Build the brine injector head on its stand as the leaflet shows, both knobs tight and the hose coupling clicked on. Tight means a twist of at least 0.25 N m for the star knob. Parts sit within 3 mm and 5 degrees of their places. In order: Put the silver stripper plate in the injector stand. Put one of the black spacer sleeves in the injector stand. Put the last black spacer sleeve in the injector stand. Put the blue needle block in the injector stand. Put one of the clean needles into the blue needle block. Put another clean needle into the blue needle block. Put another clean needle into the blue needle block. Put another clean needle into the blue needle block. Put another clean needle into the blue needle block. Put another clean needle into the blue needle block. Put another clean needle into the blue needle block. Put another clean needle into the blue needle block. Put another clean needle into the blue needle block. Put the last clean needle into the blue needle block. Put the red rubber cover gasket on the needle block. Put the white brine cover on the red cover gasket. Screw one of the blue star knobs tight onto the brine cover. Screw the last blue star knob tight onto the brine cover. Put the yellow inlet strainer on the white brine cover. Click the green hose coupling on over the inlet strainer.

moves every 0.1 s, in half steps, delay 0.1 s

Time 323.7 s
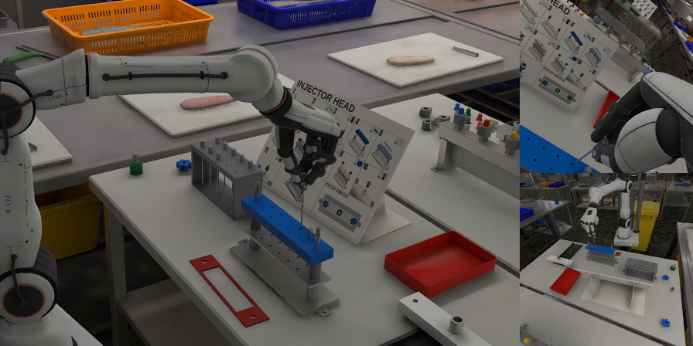C528 R528675582506600503583494555000t521554676i534573679m509574677r486560582l469559574e400617529

R499506498
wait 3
R500504500
R500500500
R499496498
R499492498
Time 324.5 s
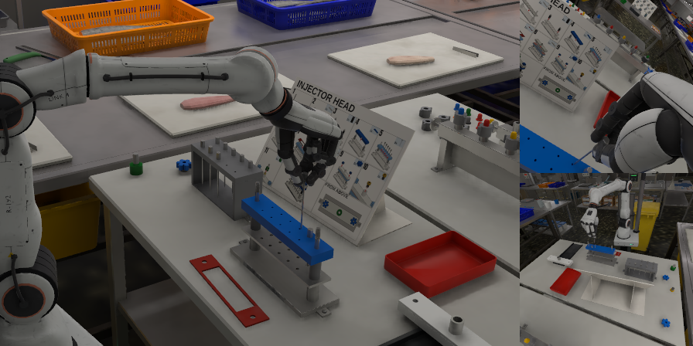C528 R528675582506600503583494555000t521554676i534574679m509574677r486560582l469559574e401617530

R499490498
R499490498
hold
hold
hold
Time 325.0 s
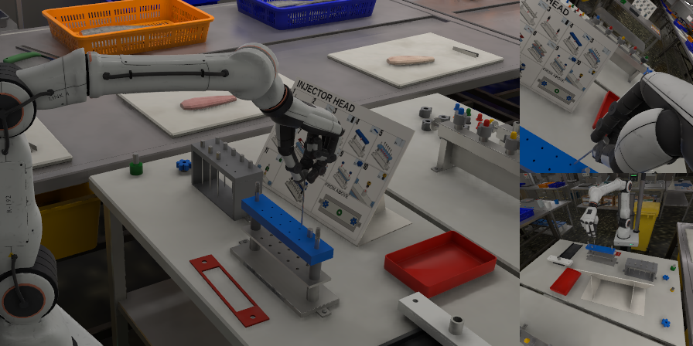C528 R528674582506600503583494555000t521554676i534574679m509575677r486560582l469559574e401617530

R497502497504500500500
R493504494508500499500
hold
hold
hold
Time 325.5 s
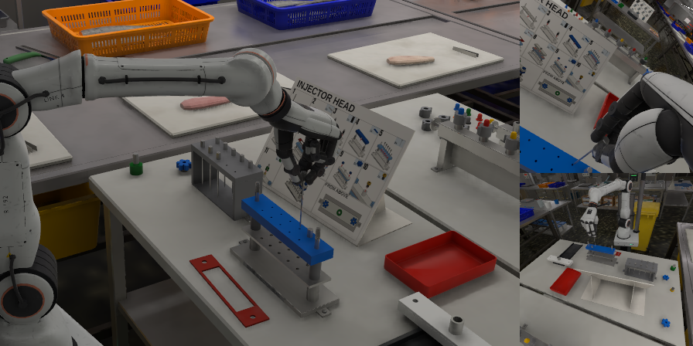C528 R527674582506600506583492555000t521554676i534574679m509575677r486560582l469559574e399617529

hold
hold
R498502501
hold
R498502501
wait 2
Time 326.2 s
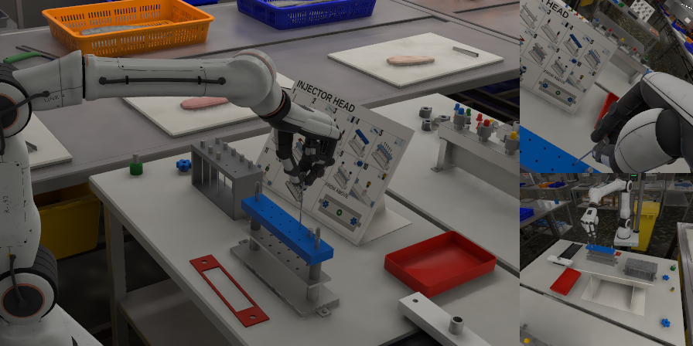C528 R527675582506600506583492555000t521554676i534574679m509575677r486560582l469559574e399617529

R499498498
hold
hold
R499498498
hold
R499500498
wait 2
R499500498
R499502498
R499506498
R498508501
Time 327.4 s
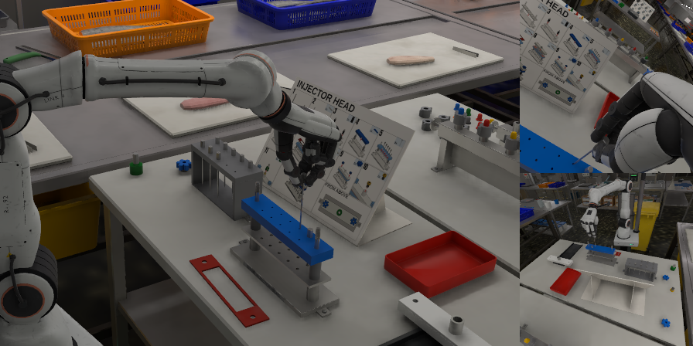C528 R527676581506600506583492555000t521554676i534574679m509575677r486560582l469559574e399617529

R498508501
hold
R499502498
hold
hold
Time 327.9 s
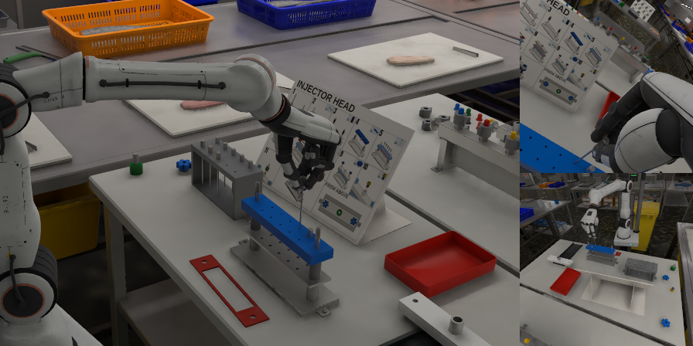C528 R527677581506600506583492555000t521554676i534574679m509575677r486560582l469559574e399617529

hold
R497506499
R497516499
R500528500
R500540500
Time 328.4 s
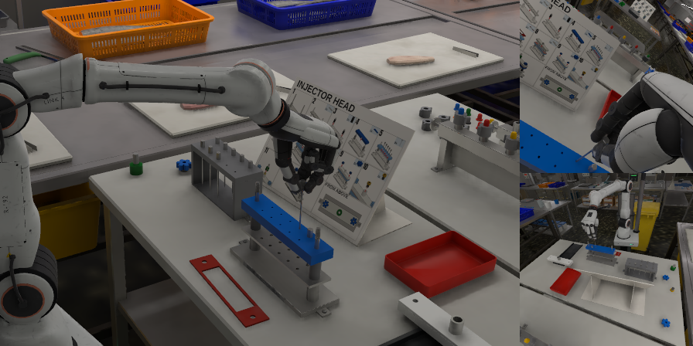C528 R527680581506600506583492555000t521554676i534574679m509575677r486560582l469559574e399617529

R499546498
R497544499
R497532499
R498520501
R500508500
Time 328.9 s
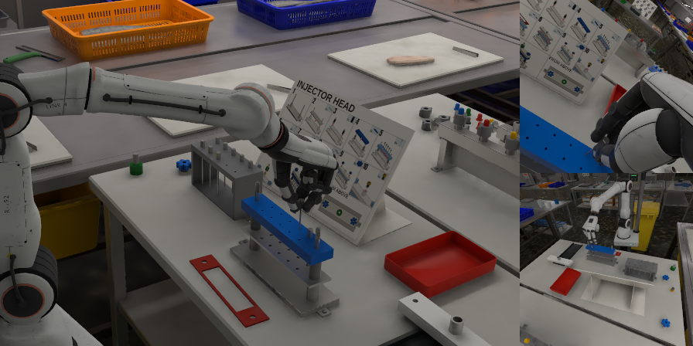C528 R527691581506600506583492555000t521554676i534574679m509575677r486560582l469559574e399617529

hold
R499498498
hold
hold
R500504500
R500508500
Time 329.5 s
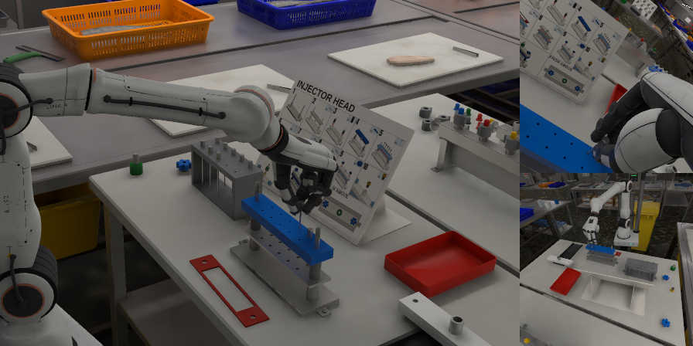C528 R527692581506600506583492555000t521554676i534574679m509575677r486560582l469559574e400617529

R500516500
R499520498
R499522498
R499522498
R497522499
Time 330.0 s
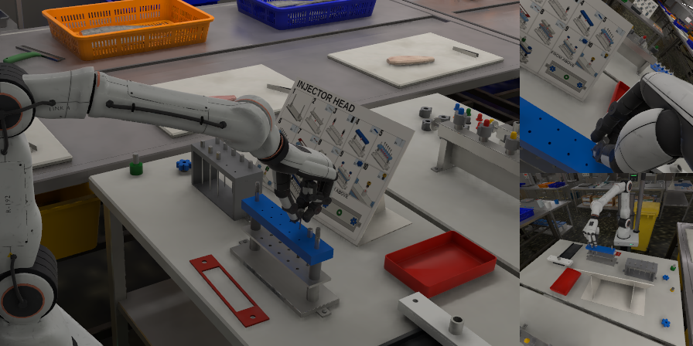C528 R527697581506600506583492555000t521554676i534574679m509575677r486560582l469559574e401617529

R499522498
R497518499
R498512501
hold
R500504500
hold
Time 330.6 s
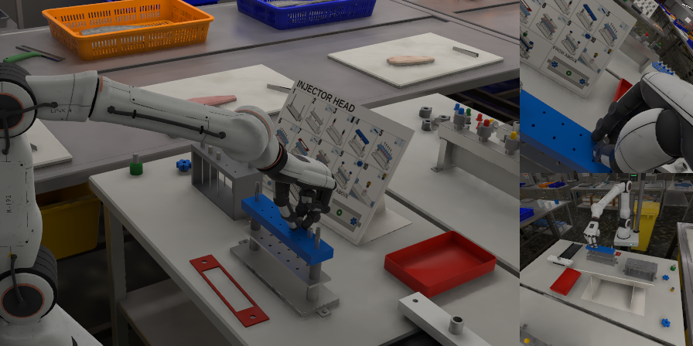C528 R527701581506600506583492555000t521554676i534574679m509575677r486560582l469559574e401617530

hold
Rt500502499i500498499
Rt500499500i500499500m500499500
Ri500501500m500501500
Rt500498500i499502500m500502500
Rt500497500i500504500m500503500
Rt500496500i500503500m500503500
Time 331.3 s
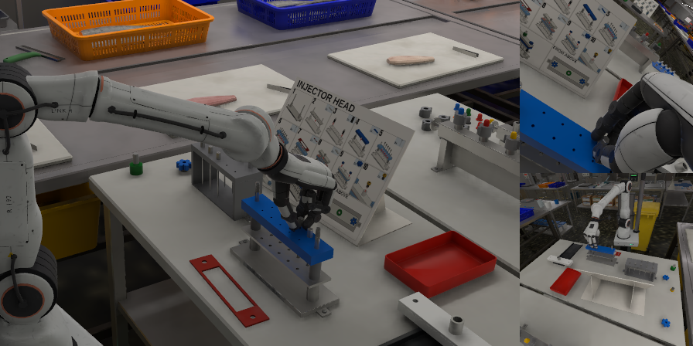C528 R527701581506600506583492555002t521553676i534576679m509576677r486560582l469559574e401617530

Rt500490501i499507499m500511500r500498503l500499502
Rt500488501i500512500r500496505
Rt500487501i500508499m500507500r500498509l501496505
R497504499501500502500t500489501i500504500l501497505
Rt500491502r500501505l501497505
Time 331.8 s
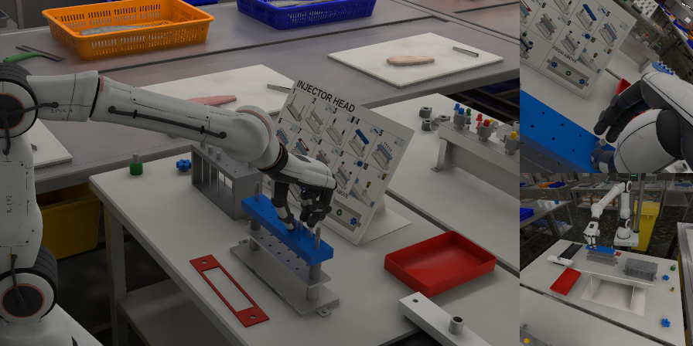C528 R527701581506600506583492555021t522545676i534587678m509587677r486557589l470556578e401617530

Rr500500503l500500502
Rr500500503l501500502
Rl500500502
Rt499495501l500500502
R497500499l500501502
R497490499
R498472501t499497501
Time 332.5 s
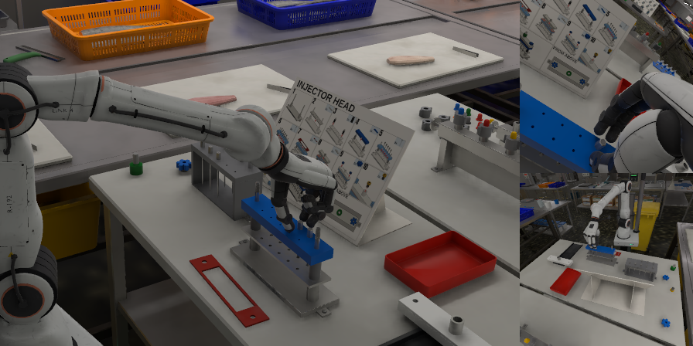C528 R527701581505600506583492555025t521541677i533587678m509587677r486557594l470555584e402617530

R498452501t500504500
R498450501t500507499
R500462500t501508499
R500480500500500500500
R500492500
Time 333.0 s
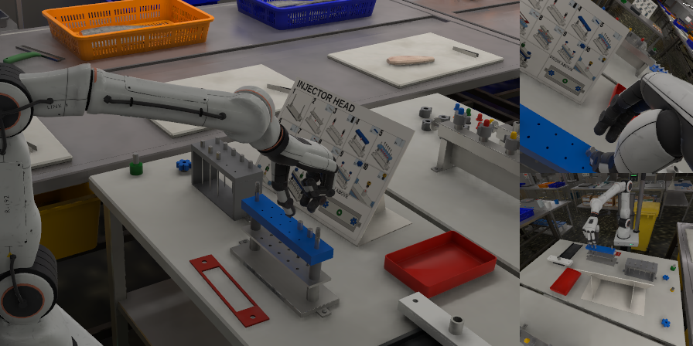C528 R527691582505600507583492555022t521544677i533587678m509587677r486557594l470555584e400617529

Rt500501500
hold
hold
R495488508t500498500i500502500m500502500
R487476522
R471476547t500498500
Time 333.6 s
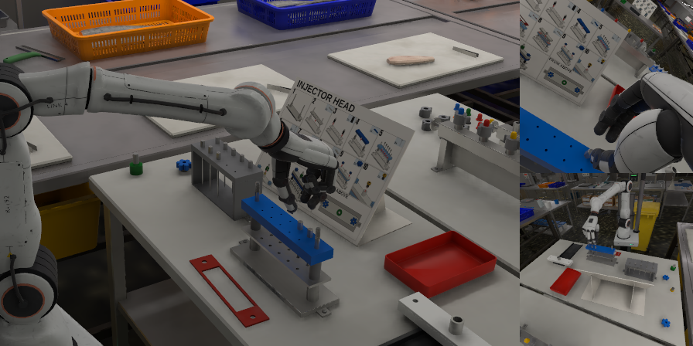C528 R527689582505600507583492555020t522546677i533587678m509587677r486557594l470555584e400617529

R456484570497500499500
R450490581496500500500
R450492583
R453494580498500501500
R452494582
